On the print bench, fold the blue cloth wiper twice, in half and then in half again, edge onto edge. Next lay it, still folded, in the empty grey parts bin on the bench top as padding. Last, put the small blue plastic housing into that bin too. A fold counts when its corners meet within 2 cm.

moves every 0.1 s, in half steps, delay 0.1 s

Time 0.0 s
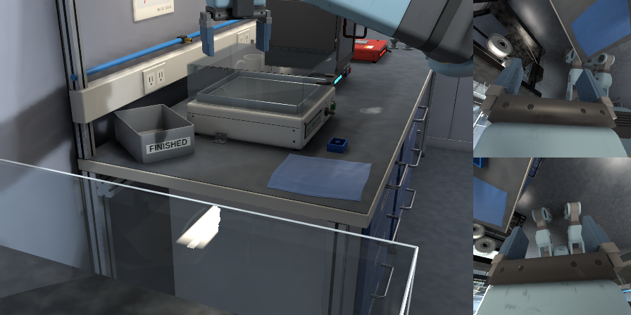C522 R617560543500600500593500536094e714528564 L496544490500600500593500536094e491490391

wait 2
L497502497
L492504491500498500500
L488508487e499510486
L486512483500498500500e499512483
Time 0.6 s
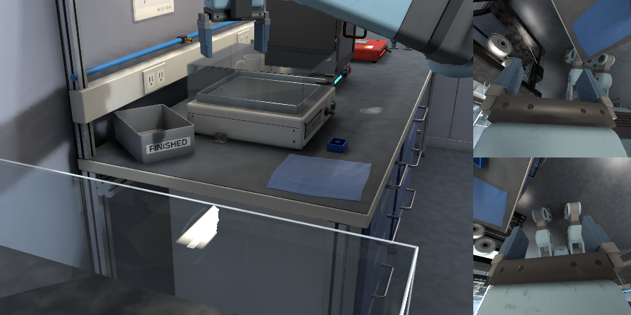C522 R617560543500600500593500536094e714528564 L495545489500600500593500536094e490491390

L483514477501496498500e498518475
L480518475e498524472
L479524472500498497500e496532470
L481530470500498497500e496536470
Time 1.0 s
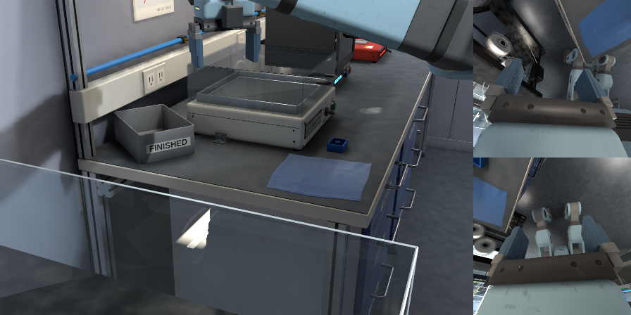C522 R617560543500600500593500536094e714528564 L491549484501600501592499538094e490496384

L482534472500498497500e496540470
L487540473500498497500e495546472
L490544475501500496500e495552475
L494548479500502494500e495556475
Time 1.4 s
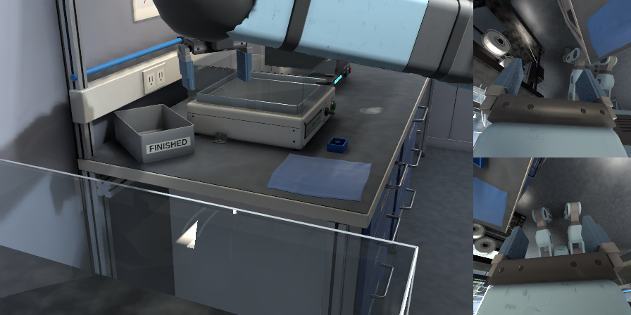C522 R617560543500600500593500536094e714528564 L487557478504600501592496539094e489505378

L503554484500504494500e495562485
L511556494501506493500e494564492
L517556502501508493500e493568499
L525556508500512494500e492570509
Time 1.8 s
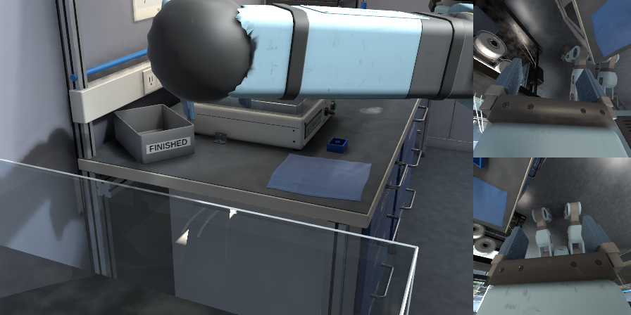C522 R617560543500600500593500536094e714528564 L488569475509600502593491536094e488519374

L532556517501514496500e491570519
L540554524501516496500e492566525
L546548532501518496500e493562536
L551542539503520497500e493558544
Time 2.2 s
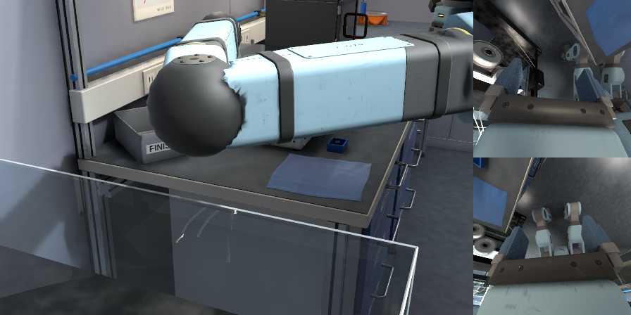C522 R617560543500600500593500536094e714528564 L496581479513599501596487525094e486534378

L554538541501522498500e494550550
L557532544503524500500e496546557
L557524547502524501500e494536559
L559518545503524503500e496528560
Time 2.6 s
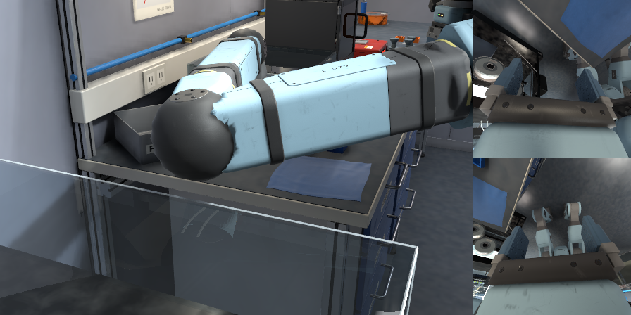C522 R617560543500600500593500536094e714528564 L507589488514599500599486509094e485546389

L557514544503524505500e497522561
L555510540502524507500e499516562
L550506537502522507500e499508557
L547504535502520507500e500502555
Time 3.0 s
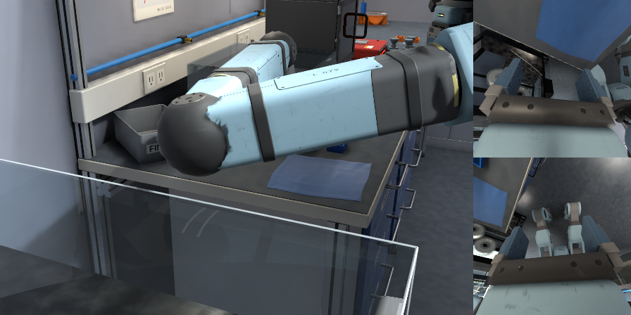C522 R617560543500600500593500535094e714528564 L521592499510600499599490488094e484551403

L542500531502520507500e501500551
L537498527502518507500e501498545
L531498522500514506500e502496541
L525498517500512506500e501494533
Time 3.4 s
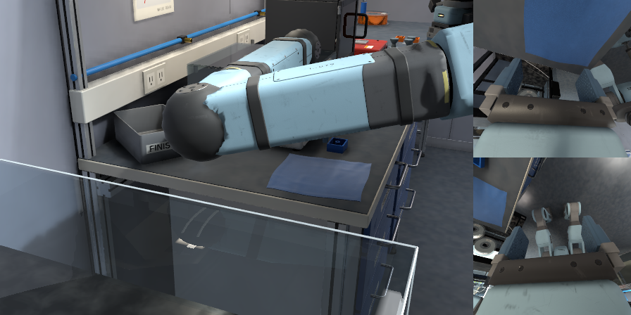C522 R617560543500600500593500536094e714528564 L530592505504600499597496474094e484552415

L521498515502510504500e500494524
L515498510502508504500e501496520
L510498506500506503500e499498510
hold
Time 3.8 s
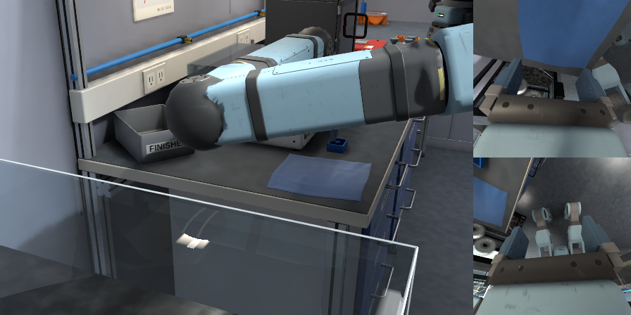C522 R617560543500600500593500536094e714528564 L534592508500600500594500467094e485550421

hold
hold
L496508510500500500493
L489520522500500500474
L480534538500502500500
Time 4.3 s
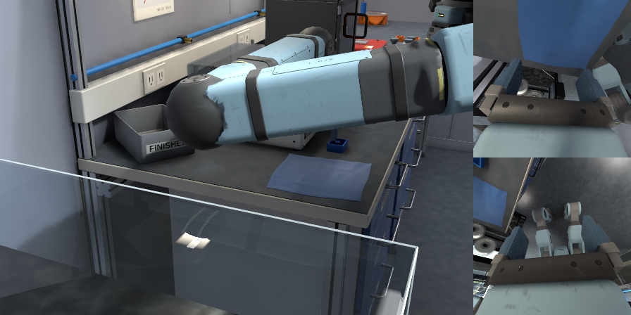C522 R617560543500600500593500535094e714528564 L534592509500600500594500467094e485551422

L476546553500502500460
L472556560500502500477
L469560563502502501483
L474556554502502501500
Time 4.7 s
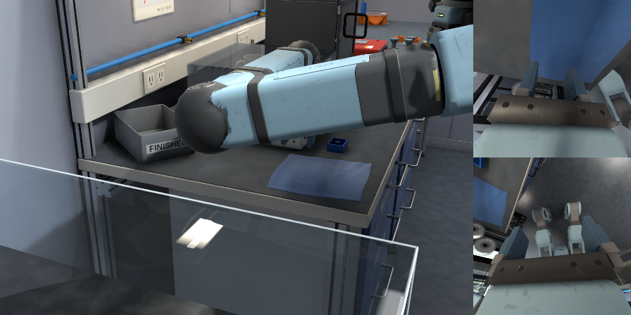C522 R617560543500600500593500536094e714528564 L529602520500600499594499465046e487555429

L480552541
L488546524
L495540512e505508507
L500532503
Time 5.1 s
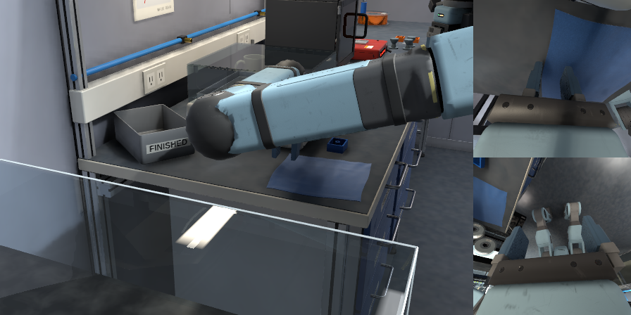C522 R617560543500600500593500536094e714528564 L525614529500600500594500465034e490561436

L500522500
L500512500500502500500
L500504500
hold
